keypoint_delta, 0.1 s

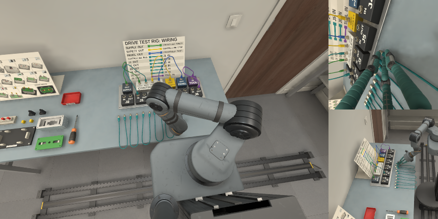R 31 885 470, -13 71 70, 92 35 -18, 17. Base. Head -8 62. Camera 905, 0 88 47, 100 0 0

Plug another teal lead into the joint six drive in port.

R506478502516511490484501494 B500500500 E499500
